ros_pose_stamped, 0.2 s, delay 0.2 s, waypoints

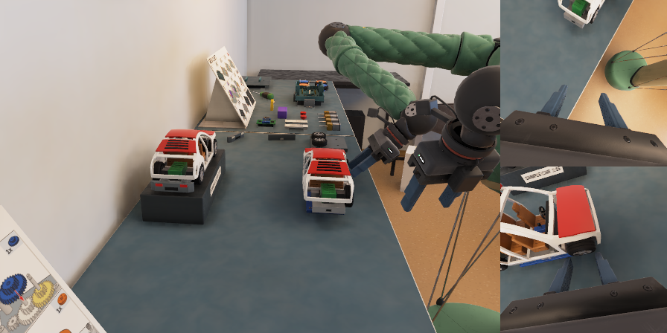R 484 222 904, 69 15 -71, 21 -98 1, 42. L 337 632 1025, 22 -38 -90, -87 -50 0, 60. Camera 418 1312 1336, 29 -88 -38, -95 -32 1
right_pose: {position: {x: 0.4837, y: 0.2224, z: 0.9038}, orientation: {x: -0.918, y: -0.100, z: -0.382, w: 0.038}}
right_gripper: {position: 0.0421}
left_pose: {position: {x: 0.3374, y: 0.6316, z: 1.0253}, orientation: {x: 0.844, y: -0.487, z: 0.193, w: 0.114}}
left_gripper: {position: 0.0596}

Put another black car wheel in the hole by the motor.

right_pose: {position: {x: 0.4837, y: 0.2224, z: 0.9038}, orientation: {x: -0.918, y: -0.100, z: -0.380, w: 0.041}}
right_gripper: {position: 0.0301}
left_pose: {position: {x: 0.3373, y: 0.6319, z: 1.0254}, orientation: {x: 0.844, y: -0.487, z: 0.194, w: 0.114}}
